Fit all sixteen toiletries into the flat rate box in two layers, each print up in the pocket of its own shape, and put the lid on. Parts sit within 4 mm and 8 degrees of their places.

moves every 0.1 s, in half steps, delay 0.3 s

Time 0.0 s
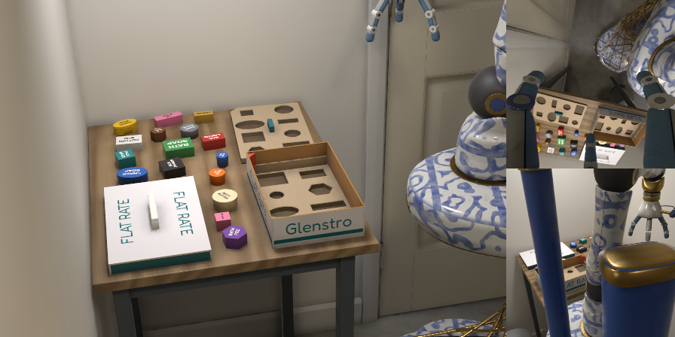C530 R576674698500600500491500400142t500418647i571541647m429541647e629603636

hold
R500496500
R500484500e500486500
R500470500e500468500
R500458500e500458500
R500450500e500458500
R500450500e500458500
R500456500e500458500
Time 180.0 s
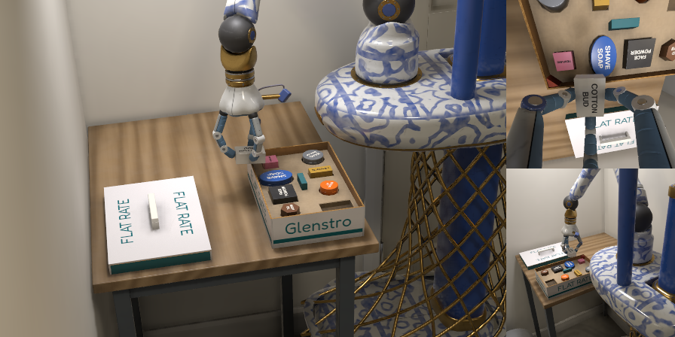C530 R489715637501599489458490410042t500469646i525515646m476513645e513590689

R602500426494494498500e527494440
R588502435494496498500e529496440
R571504448494496498500m500499500
R550504463
R533504476
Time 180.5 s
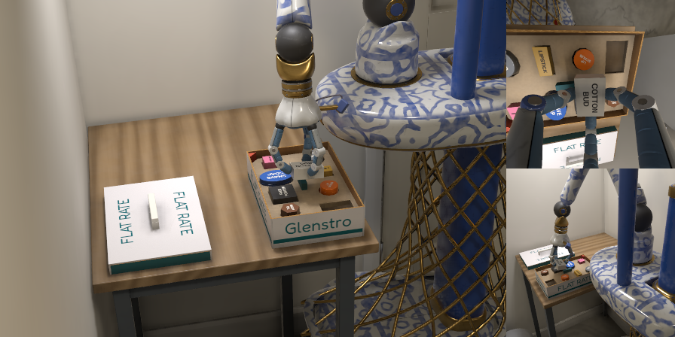C530 R517714616502598482464484408043t500469646i526515646m476514645e522585673

R517502487
hold
hold
hold
R492514498498500494500
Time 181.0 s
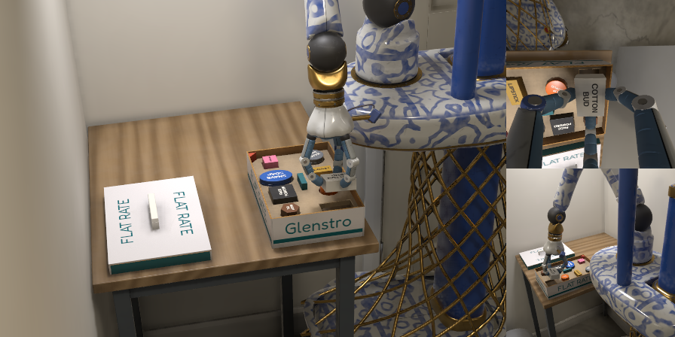C530 R530715607503598480465482408043t500469646i526515646m476514646e527585663

R488528495497500490500
R490530495498500492500
R498524496
R502522496
R504522496
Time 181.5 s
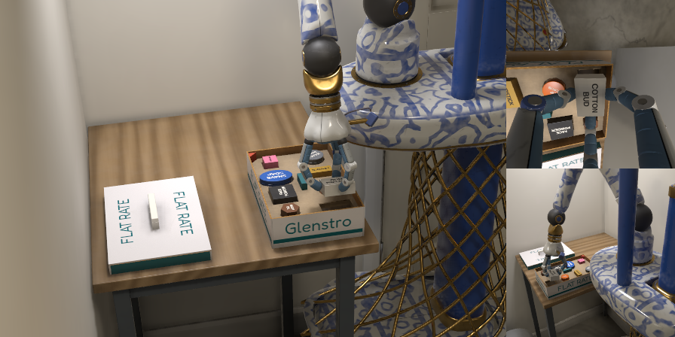C530 R528719606508597479465483408043t500469646i526514646m476514646e521590662

R502520498
R500516500
R500510500
hold
hold
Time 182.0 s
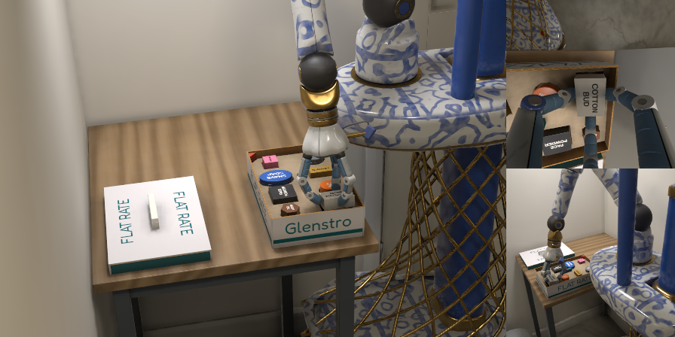C530 R528725605508597478465483408042t500469646i525514646m476514646e521592657

Rt500505499i495494498m500499500
Rt500502500i498498500
Rt500499500i501500500m499500500
Rt500498500i501501500m499501500
Rt500497500i502501500m498502500
Rm498502500
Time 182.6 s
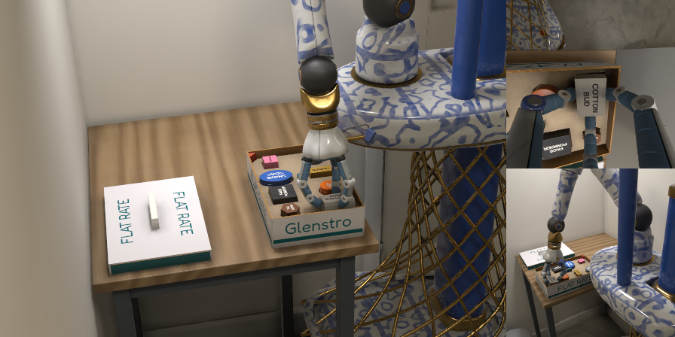C530 R528726605508597479465483408043t500469646i526514646m475513646e521593656

hold
Rt500497500
R500498502i500499499
R500484502
R498468504
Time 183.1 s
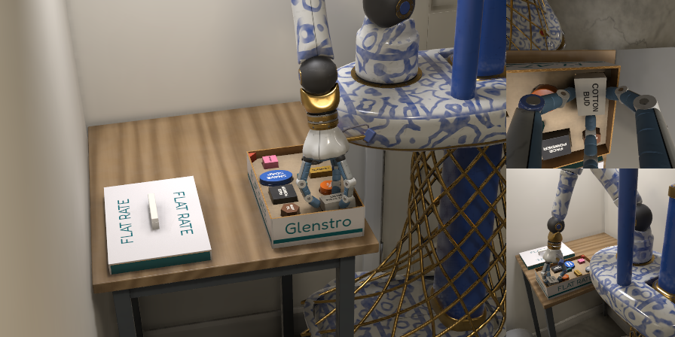C530 R528726605508597478465483408048t500468646i528516646m473515646e521593656

R496460508t500501500
R496462508i502501501m498501501
R498476504t500501501i502502501
Rt500500501m497501501
Rm498501500
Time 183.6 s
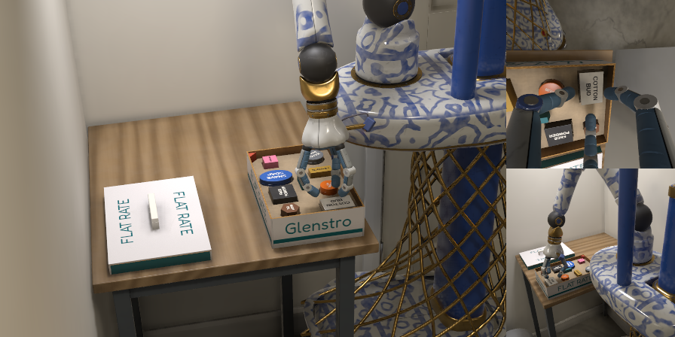C530 R528718607508597478464482408049t500466646i528515646m473516646e522588664

hold
hold
B498504500
B495511500
B492518500
B490524500
